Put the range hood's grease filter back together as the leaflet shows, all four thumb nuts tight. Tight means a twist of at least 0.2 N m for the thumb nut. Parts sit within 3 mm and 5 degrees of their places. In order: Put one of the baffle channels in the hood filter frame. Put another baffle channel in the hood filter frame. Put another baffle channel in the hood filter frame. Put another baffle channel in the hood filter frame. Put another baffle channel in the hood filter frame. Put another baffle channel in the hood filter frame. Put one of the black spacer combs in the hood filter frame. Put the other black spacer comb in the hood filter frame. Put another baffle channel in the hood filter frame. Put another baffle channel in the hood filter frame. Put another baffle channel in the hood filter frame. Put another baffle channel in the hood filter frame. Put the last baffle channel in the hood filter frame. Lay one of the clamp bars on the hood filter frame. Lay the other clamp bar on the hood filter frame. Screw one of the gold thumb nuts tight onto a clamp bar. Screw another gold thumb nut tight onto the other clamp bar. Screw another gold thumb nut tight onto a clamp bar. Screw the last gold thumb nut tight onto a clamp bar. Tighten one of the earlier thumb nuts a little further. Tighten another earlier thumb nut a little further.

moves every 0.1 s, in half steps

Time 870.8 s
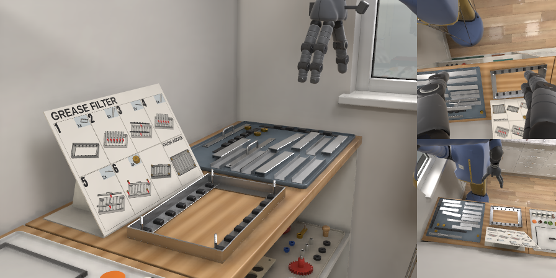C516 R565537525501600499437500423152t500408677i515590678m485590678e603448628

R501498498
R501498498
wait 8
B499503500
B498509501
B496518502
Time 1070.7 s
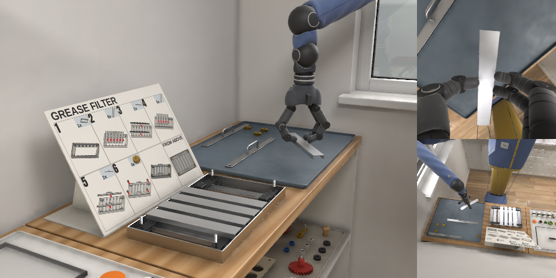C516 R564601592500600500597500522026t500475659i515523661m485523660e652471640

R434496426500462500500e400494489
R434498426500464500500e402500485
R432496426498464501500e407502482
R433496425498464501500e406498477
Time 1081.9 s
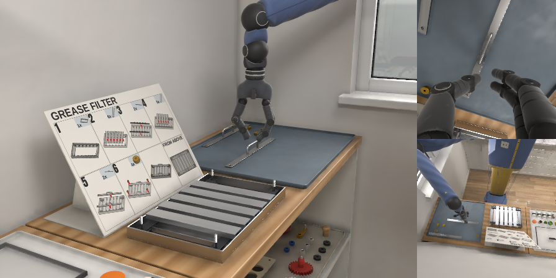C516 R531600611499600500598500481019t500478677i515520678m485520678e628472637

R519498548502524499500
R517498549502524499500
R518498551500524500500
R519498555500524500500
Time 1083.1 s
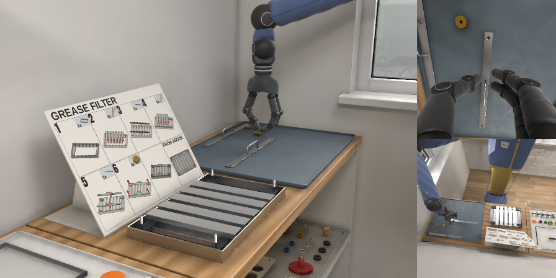C516 R542601642500600500587500450019t500478677i515520678m485520678e642474639

R501498502
hold
hold
hold
R493496483500502500500
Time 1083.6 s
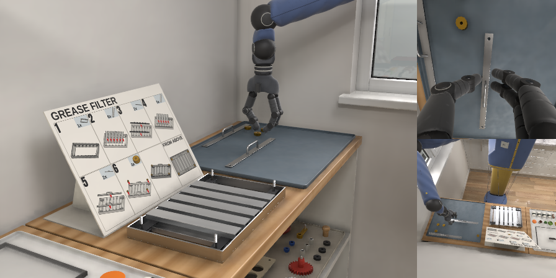C516 R542601642500600500586500450019t500478677i515520678m485520678e642474639

R484500467
R474504452
R470510446
R470516446
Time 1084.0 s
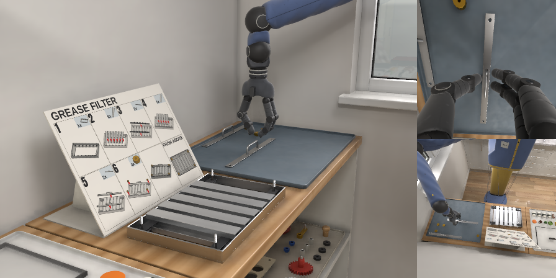C516 R536603632500600500586500449019t500478677i515520678m485520678e636475639

R474520452e465512495
R481522465
R487522475
R495520486
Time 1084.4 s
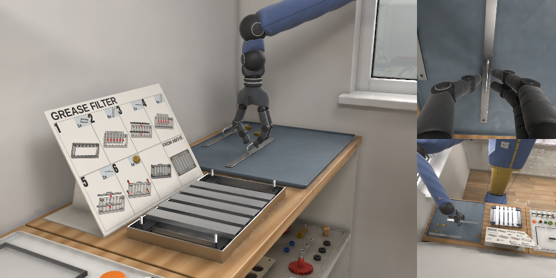C516 R532608626501600500586499449019t500478677i515520678m485520678e630478637

R499514496
R501506497
hold
R501496497501500502500
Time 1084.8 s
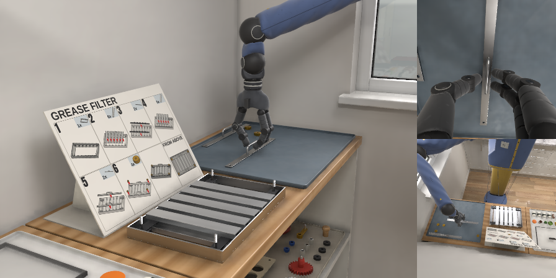C516 R532610625500600500586500449019t500478677i515520678m485520678e629479637

R501496497
hold
Rt500504500i500496500m500496500
Rt500505500i500495500m500495500
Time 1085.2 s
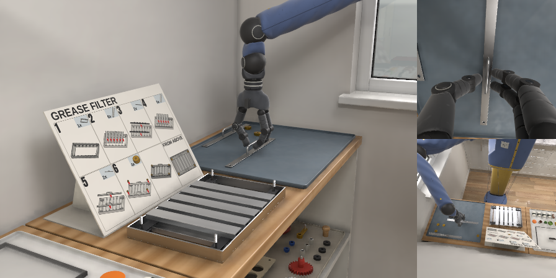C516 R532610625500600500586500449016t500480677i515518678m485518678e630479637

Rt500505500i500495500m500495500
Rt500505500i500495500m500495500
Rt500505500i500495500m500495500
Rt500505500i500495500m500494500
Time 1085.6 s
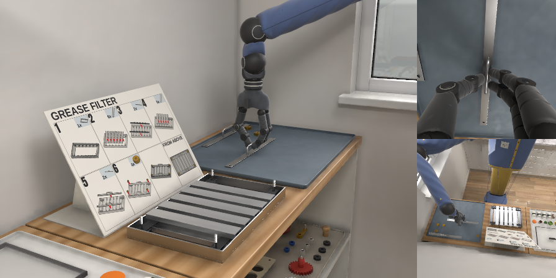C516 R532610625500600500586500449006t500485677i515514678m485514678e630479637

Rt500502500i500500499m500500499
Rt500506497i500495497m500495497
Rt500512494i500490496m500490495
Rt500517491i500486494m500486494
R501492497i500487495
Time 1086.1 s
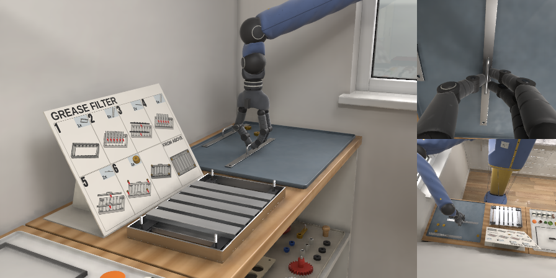C516 R532611626500600500586500449002t500488676i515512678m485512678e630479637

R501470497t500515493
R499444491i500487495
R490426471
R478422447
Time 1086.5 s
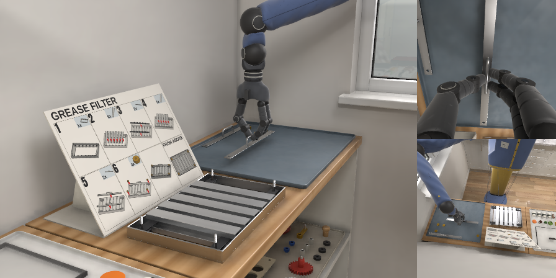C516 R531601623499600500586501449002t500488676i515512678m485512678e631475638

R465442425e452468487
R454466408e426458478
R452482402e425470476
R453490401500498500500e430488476
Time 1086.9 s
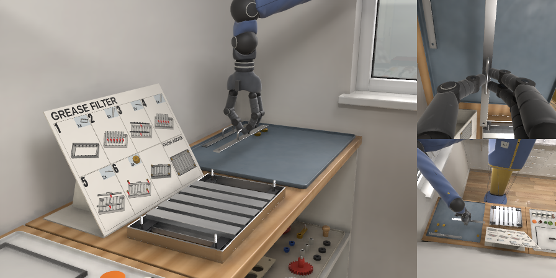C516 R521593605500600501586501449002t500488676i515512678m485512678e618467634

R456494401
R456494404
R453494401
R454496398e422510464
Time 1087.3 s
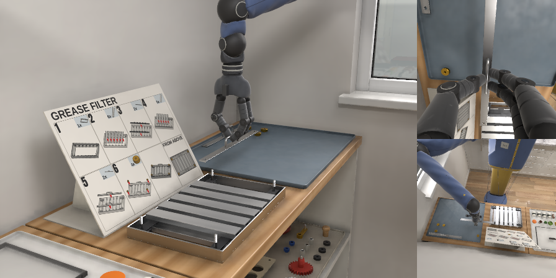C516 R511592584500600501587501450002t500488676i515512678m485512678e602468627

R453496401500498500500e426504464
R452496399e426498459
R453496401498498501500e421478450
R455494403e420476444
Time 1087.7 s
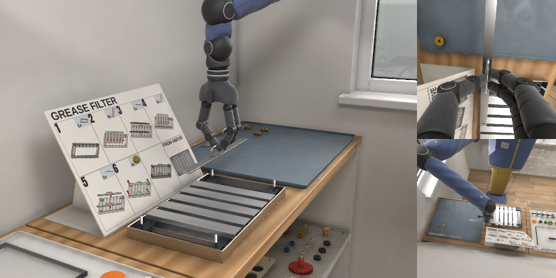C516 R500593562500600500587501451002t500488676i515512678m485512678e584465617

R455494403e426496446
R455496403e427510444
R454496405500498500500
R455496403
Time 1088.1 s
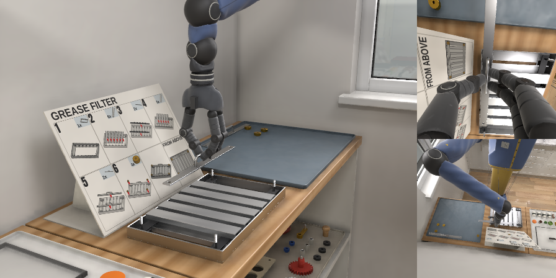C516 R490592541500600500588500452002t500488676i515512678m485512678e567465604

R456498401
R458498408
R462502417e446510440
R471506433
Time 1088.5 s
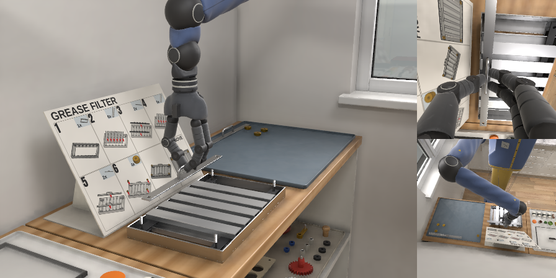C516 R480593522500600500588500452002t500488676i515512678m485512678e553467590

R480512458
R490514478
R499510491
hold
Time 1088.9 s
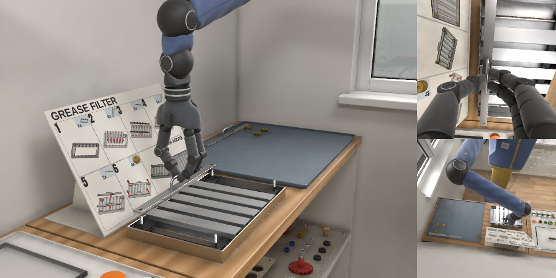C516 R478597516500600500588500452002t500488676i515512678m485512678e549470586

hold
hold
R501498497
R501502497502500499500
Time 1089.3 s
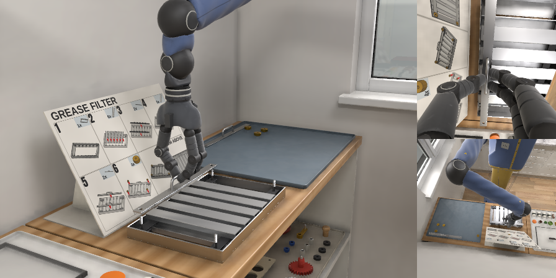C516 R478597516500600500588500452002t500488676i515512678m485512678e549470586

R501504497
R499504496
R501504497
R501504497
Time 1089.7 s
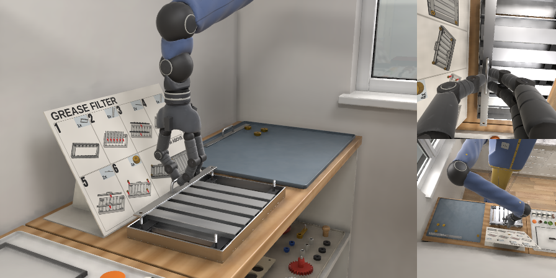C516 R477599516500600501588500452002t500488676i515512678m485512678e549471585

R501502497
R501500497
R501502497
R501502497
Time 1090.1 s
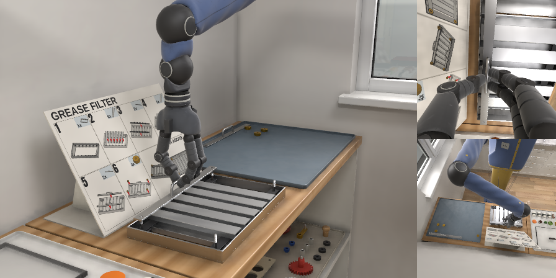C516 R477600516500600501588500452001t500488676i515512678m485512678e549472585

R502502499
hold
hold
R502496499
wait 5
R502494499
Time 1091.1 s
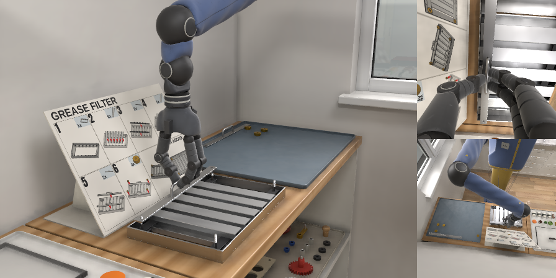C516 R477600516500600501588500452001t500488676i515512678m485512678e549472585

R502492499
R502492499
R503492498498500501500
R503496498
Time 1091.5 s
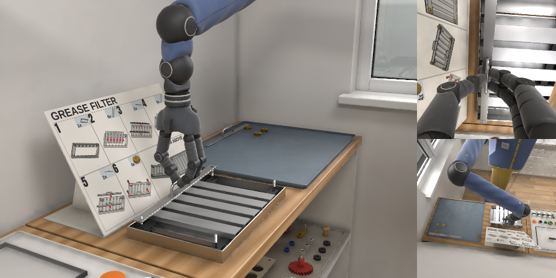C516 R477600515500600500588500452002t500488676i515512678m485512678e549472585

R502500499
R502502499
R501502497
R501502497
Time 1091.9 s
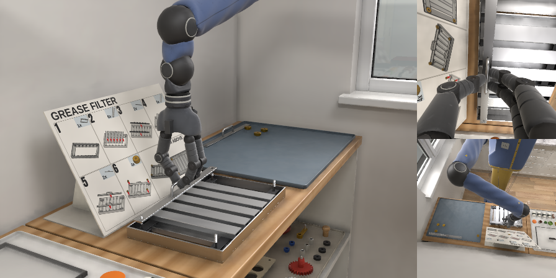C516 R477601516500600500588500452002t500488676i515512678m485512678e549473585

R501502497
R502500496
hold
R501496497
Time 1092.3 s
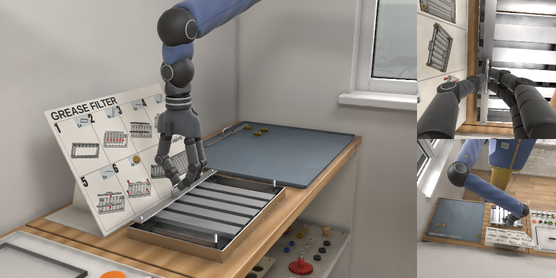C516 R478602515500600500588500452002t500488676i515512678m485512678e549474585

hold
hold
hold
hold
R502496496
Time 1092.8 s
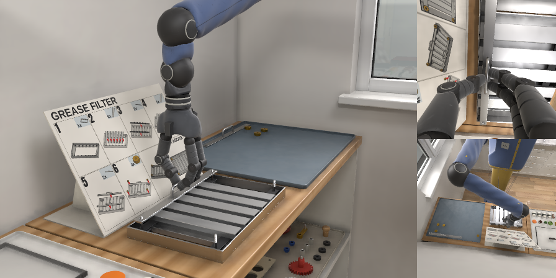C516 R478602516500600500588500452002t500488676i515512678m485512678e549474585

hold
R502498496
hold
Ri500486494m500487495
hold
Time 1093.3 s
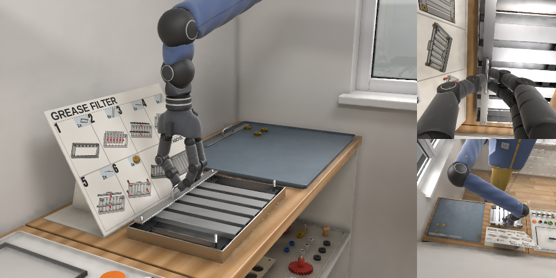C516 R478602515500600500588500452002t500488676i515512678m485512678e549474585

R499496498
hold
hold
hold
hold
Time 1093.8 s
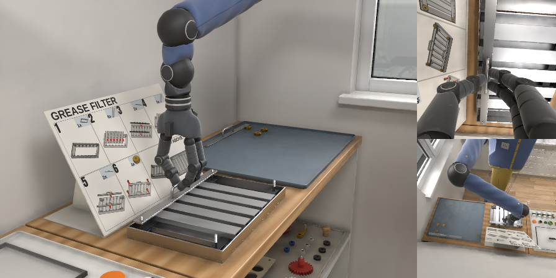C516 R478602515500600500588500452001t500488676i515512678m485512678e549474585

R499496498500502500500
hold
R501498497
R502498496
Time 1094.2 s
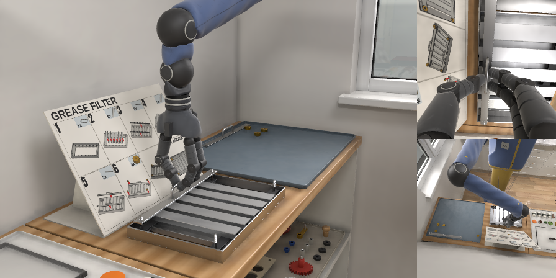C516 R477602516500600500587500451001t500488676i515512678m485512678e549474585

hold
R501496497501498502500
hold
hold
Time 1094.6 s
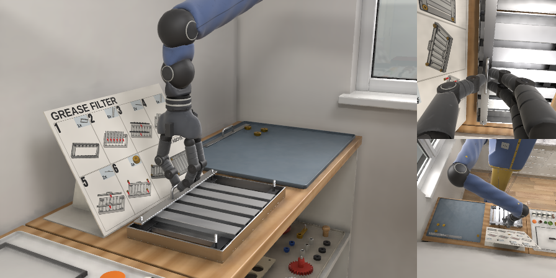C516 R477602515499600500588500452001t500488676i515512678m485512678e549474586

hold
R502496496
hold
hold
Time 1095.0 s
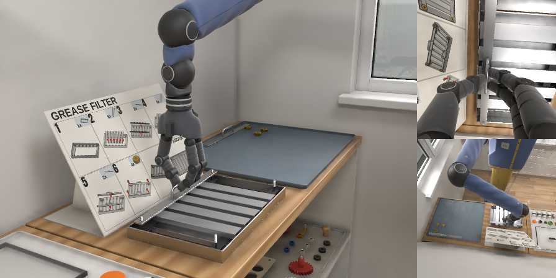C516 R478602515499600500588501452001t500488676i515512678m485512678e549474586

R503496498
R503496498500498500500
hold
hold
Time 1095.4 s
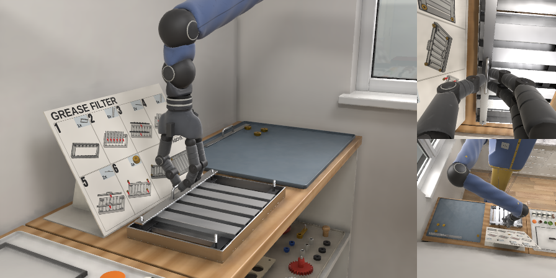C516 R478602515499600500588500453001t500488676i515512678m485512678e549474586

R499496498502502499500
hold
hold
R501498497
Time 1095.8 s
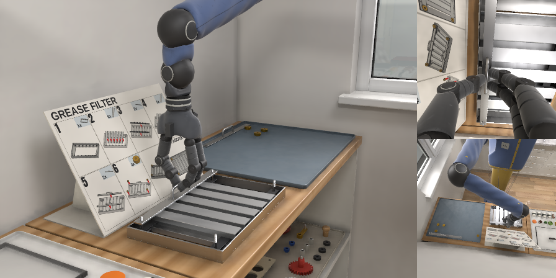C516 R478602516500600500588500452001t500488676i515512678m485512678e549474585

R499498498
R499496498500502500500
R501496497
R502496496500500500500
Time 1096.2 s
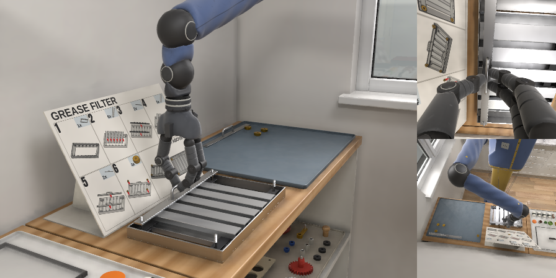C516 R478603516500600500587500451001t500488676i515512678m485512678e549474585

R502496496500498500500
hold
hold
R501498497
R501502497
